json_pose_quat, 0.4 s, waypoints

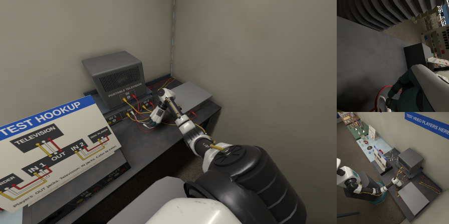R 492 -273 51, 37 27 -89, -60 80 0, 0, tips 14 40 124, 16 55 125, 6 44 68, -10 41 61, -21 39 55. Base. Head -38 45. Camera 68 -54 668, 53 -43 -73, -62 -79 1
{"arm": {"position": [0.492, -0.273, 0.051], "rotation": [0.223, -0.309, 0.922, 0.072], "gripper": 0.000, "thumb": [0.014, 0.040, 0.124], "index": [0.016, 0.055, 0.125], "middle": [0.006, 0.044, 0.068], "ring": [-0.010, 0.041, 0.061], "little": [-0.021, 0.039, 0.055]}, "base": [0.000, 0.000, 0.000], "head": [-0.667, 0.790]}

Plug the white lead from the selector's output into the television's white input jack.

{"arm": {"position": [0.492, -0.273, 0.072], "rotation": [0.248, -0.206, 0.945, 0.046], "gripper": 0.010, "thumb": [0.015, 0.029, 0.125], "index": [0.015, 0.064, 0.126], "middle": [0.007, 0.044, 0.073], "ring": [-0.010, 0.041, 0.064], "little": [-0.021, 0.040, 0.059]}}
